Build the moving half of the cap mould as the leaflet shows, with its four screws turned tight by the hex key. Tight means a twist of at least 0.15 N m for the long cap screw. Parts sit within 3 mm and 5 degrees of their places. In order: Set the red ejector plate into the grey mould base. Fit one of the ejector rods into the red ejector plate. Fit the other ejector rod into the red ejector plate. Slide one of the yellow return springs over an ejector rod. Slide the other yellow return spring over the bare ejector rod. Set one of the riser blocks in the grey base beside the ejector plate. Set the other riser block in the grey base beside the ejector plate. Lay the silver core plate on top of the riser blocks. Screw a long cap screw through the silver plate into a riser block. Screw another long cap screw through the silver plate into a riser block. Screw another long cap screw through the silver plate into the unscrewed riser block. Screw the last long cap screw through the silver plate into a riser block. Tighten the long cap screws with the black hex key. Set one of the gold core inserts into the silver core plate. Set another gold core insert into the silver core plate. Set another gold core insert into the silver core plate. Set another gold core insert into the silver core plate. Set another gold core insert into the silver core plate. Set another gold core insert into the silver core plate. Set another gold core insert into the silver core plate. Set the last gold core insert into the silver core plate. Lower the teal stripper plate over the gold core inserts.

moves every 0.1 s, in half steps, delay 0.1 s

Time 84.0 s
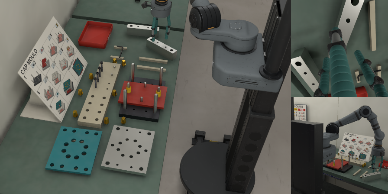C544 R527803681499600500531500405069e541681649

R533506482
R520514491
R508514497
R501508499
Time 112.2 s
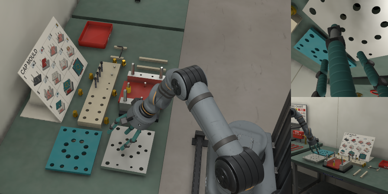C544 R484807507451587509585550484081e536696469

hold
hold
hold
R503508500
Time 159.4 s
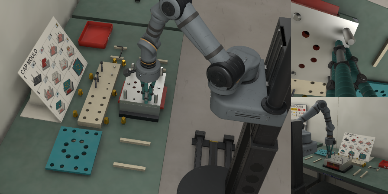C544 R510802560500600501563500422013e529675545

R500500503500606500500
R500500503500602500500
R500500503500580500500
R500500503501550499506
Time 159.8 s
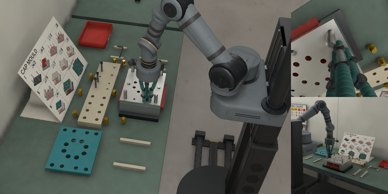C544 R510802560500600500492500400013e530675544

R500500503501508499500
R501500501500470500500
R500502500500434500500
R501502499500408500500
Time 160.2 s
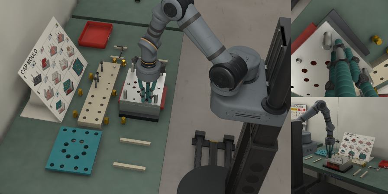C544 R510802560500600500495500400019e530675544

R501502496500396500500e501500499
R501502496499392499500
R503502497499394499500
R501502499500394500500
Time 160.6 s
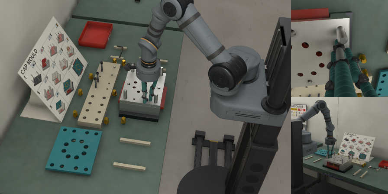C544 R510802560500600501566500425019e529675545

R499502499500394500500
R499502499499394499500
R501502501499394499500
R501502499500394500500e497500500
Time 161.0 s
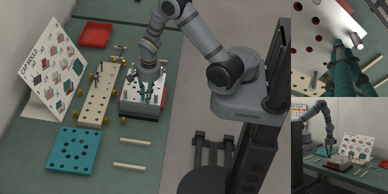C544 R510802560500600501600500493019e528674546

R503502497500394500500
R501502499499394499500
R500502503499394499500
R499502504499394499500
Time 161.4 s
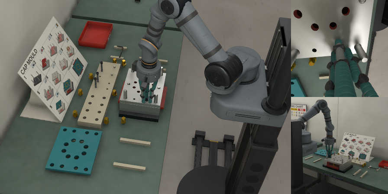C544 R510802560500600501575500566019e527673546

R499502501500394497500
R500502500500394500500
R503502497500396500500
R504502498500394500500e500498500
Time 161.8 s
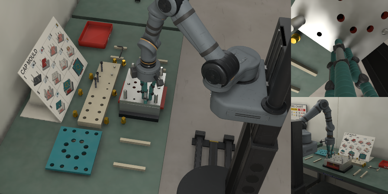C544 R510802560500600501506499600019e525672548

R501502499499394499500
R500502500499394499500
R499502501501394499500
R500502500500394500500
